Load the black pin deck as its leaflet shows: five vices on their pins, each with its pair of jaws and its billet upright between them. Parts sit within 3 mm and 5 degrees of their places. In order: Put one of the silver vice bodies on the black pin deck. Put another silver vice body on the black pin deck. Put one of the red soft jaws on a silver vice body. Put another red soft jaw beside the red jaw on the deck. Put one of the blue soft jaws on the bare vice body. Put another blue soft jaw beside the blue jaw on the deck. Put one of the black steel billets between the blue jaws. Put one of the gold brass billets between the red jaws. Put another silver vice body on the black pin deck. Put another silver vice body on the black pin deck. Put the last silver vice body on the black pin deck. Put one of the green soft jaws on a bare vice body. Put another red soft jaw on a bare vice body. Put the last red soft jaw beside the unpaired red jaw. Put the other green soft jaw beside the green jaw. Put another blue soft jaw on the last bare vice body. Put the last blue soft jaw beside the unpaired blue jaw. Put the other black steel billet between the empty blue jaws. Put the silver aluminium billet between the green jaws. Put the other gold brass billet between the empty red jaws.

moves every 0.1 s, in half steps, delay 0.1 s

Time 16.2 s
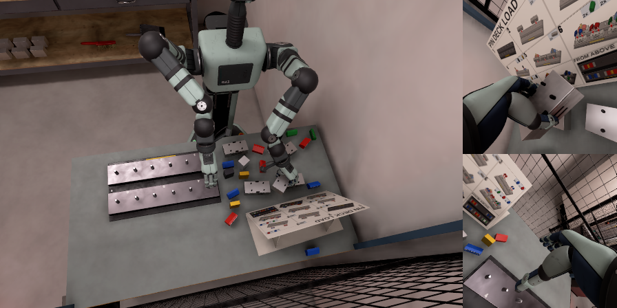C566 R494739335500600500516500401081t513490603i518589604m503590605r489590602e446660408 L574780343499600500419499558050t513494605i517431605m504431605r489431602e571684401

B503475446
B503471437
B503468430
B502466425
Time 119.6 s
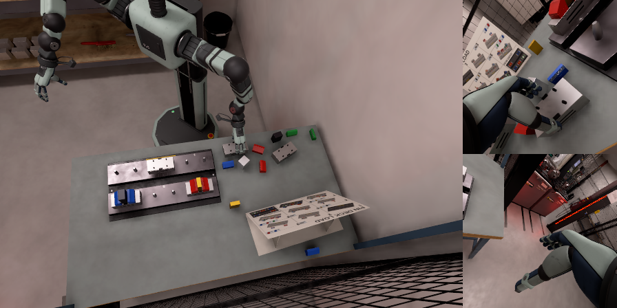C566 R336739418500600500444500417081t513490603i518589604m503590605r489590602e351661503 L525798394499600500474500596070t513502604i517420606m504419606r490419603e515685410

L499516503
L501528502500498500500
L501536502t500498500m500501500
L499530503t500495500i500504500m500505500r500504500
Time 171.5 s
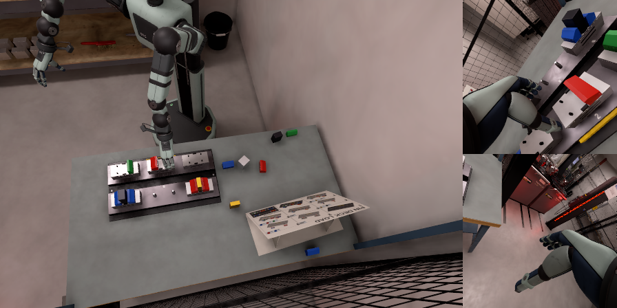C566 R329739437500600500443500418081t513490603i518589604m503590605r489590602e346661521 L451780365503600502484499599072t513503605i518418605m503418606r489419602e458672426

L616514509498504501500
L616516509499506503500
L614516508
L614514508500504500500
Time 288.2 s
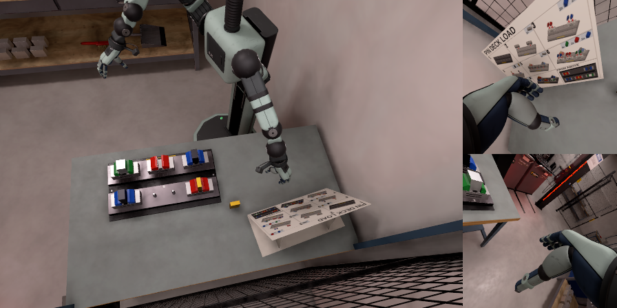C566 R389739448500600500417500445081t513490603i518589604m503590605r489590602e436661520 L559759340480597513415476547057t512496604i518426606m504426605r489425602e519662396

L452532497495462489500
L445532485495462489500
L440530474496464488500
L435530463496464488500
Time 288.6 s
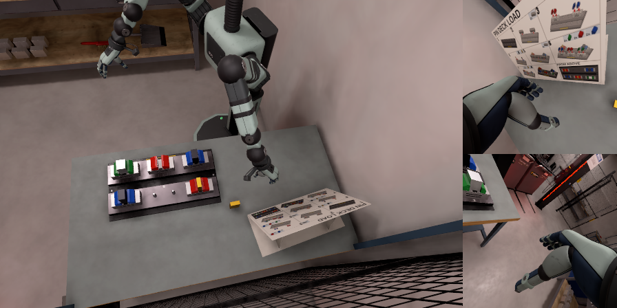C566 R389739448500600500417500445081t513490603i518589604m503590605r489590602e436661520 L549766339486599505404485523057t512496604i518426606m504426605r489425602e509668394

L433534455497462490500
L430542448499462489500
L432554449499466489500
L441570453499470489500
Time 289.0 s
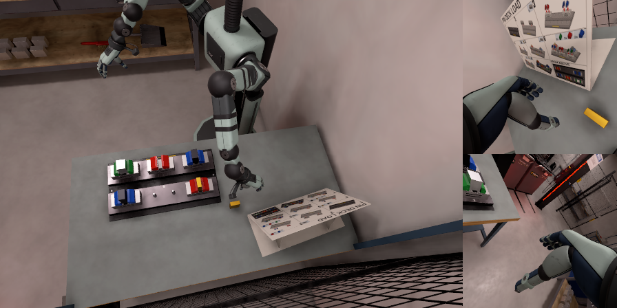C566 R389739448500600500417500445081t513490603i518589604m503590605r489590602e436661521 L535773329494600500400494496057t512496604i518426606m504426605r489425602e502680387

L455580464499476494500
L472576480500486496500
L488562493499494498500
L497542499
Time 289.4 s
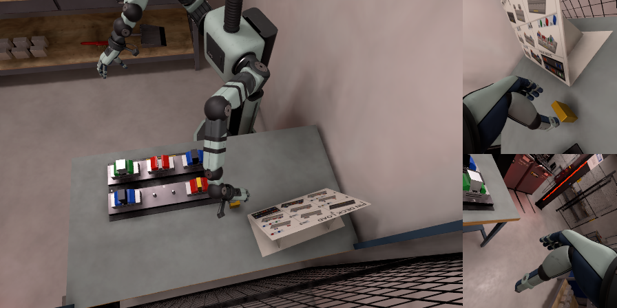C566 R389739448500600500417500445081t513490603i518589604m503590605r489590602e436661521 L525789321500600500402500479057t512496604i518426606m504426605r489425602e500698377

L501522502
L499508503
hold
hold
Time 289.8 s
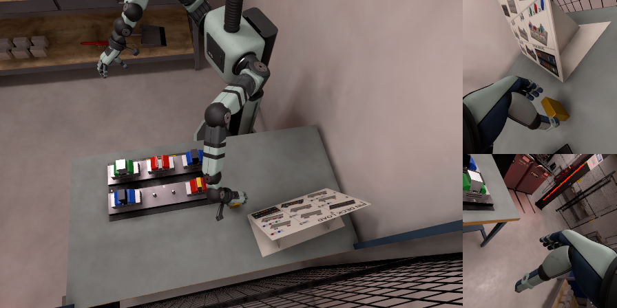C566 R390739448500600500417500445081t513490603i518589604m503590605r489590602e436661521 L525796320500600500402500478057t512496604i518426606m504426605r489425602e500703375

hold
L501504506500498500500
L500512509
L500524509500498500500
L500530504t500498500m500502500r500502500
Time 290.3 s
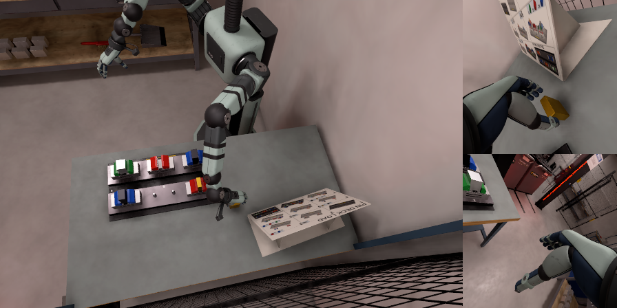C566 R389739448500600500417500445081t513490603i518589604m503590605r489590602e436661521 L525798321500600500403500478057t512496604i518426606m504426605r489425602e500704375

L500526504t500494500i500504500m500505500r500506500
L501518502t500491500i500507500m500509500r500509500
Lt500489500i500510500m500511500r500511500
Lt500496500i500510500m500505500r500505500
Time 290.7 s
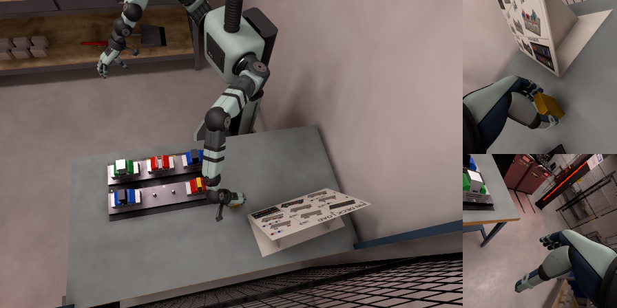C566 R389739448500600500417500445081t513490603i518589604m503590605r489590602e436661521 L524803321500600500403500477049t512491605i518429606m504430605r489430602e501708374

Lt500502500i500504500m500501500r500505500
Lt501494499i500503499m500503499r500504500
Lt502476495i500511498m500508498
L499496503t504462488i499520495m500512497
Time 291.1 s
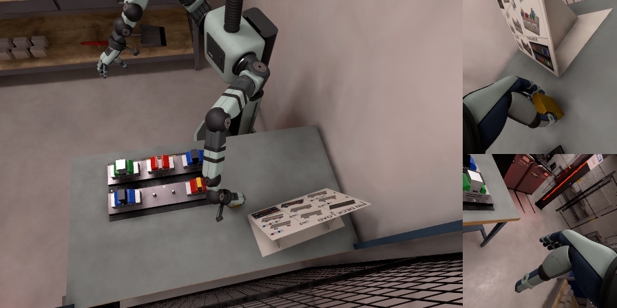C566 R390739448500600500417500445081t513490603i518589604m503590605r489590602e436661521 L525804321500600500403500477042t512489605i518435606m504434606r490437602e501709374

L500486504t504460485i499523494m500514496r500501500
L500470504t504460484i499525493m500516496r500501500
L498444505498502501500m500517495r500503500
L493418508498504501500t503464486i500524493m501516495
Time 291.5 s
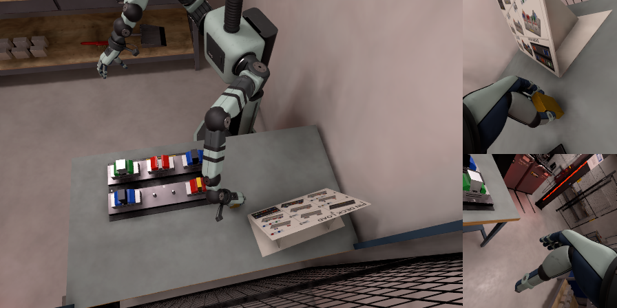C566 R389739448500600500417500445081t513490603i518589604m503590605r489590602e436661521 L524800321500600500403500477038t513485604i517435605m503434606r490440602e500704375

L479400517498512501500t502469490i500521495m501513496
L465396524496520500500t501475493i501517496m501511497
L447404533494528501500t500479495i501515498m500510498
L435416539492536502500t500483496i500512498m500509498
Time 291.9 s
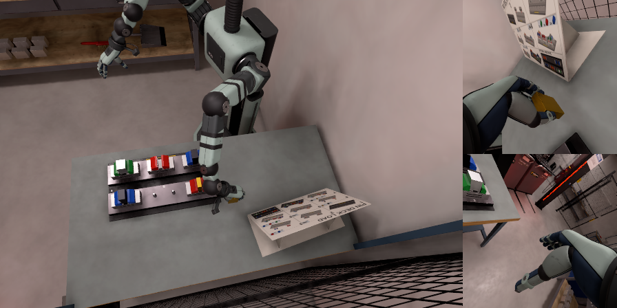C566 R390739448500600500417500445081t513490603i518589604m503590605r489590602e436661521 L520783323499600498401499486038t513485605i517435605m503434606r490442602e497692382

L422432545493542504500t500485497i500511498m500508498e459444588
L417448548492546506500t500486497i499510498
L413462550492548506500t500484497i500511498m500509498
L415472549492548506500t501476494i500514497m500510497
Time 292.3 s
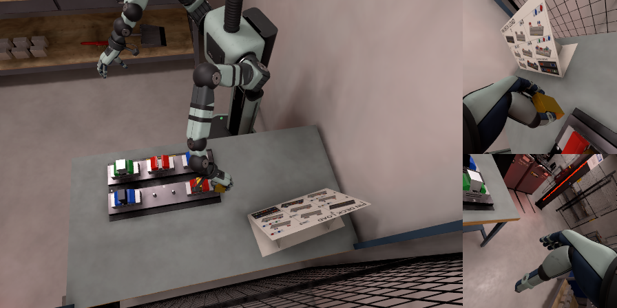C566 R389739448500600500417500445081t513490603i518589604m503590605r489590602e436661521 L504769332495600493401496515039t512487604i518435605m503435606r490442602e490678400

L416482546495546507500t502469491i500517496m501512497
L416488546495546507500t503468490i499518496
L416494546495548509500t503467490i499519496m501513497r500501500e494484547
L414496547494548510500t504468490m500513496e510480529
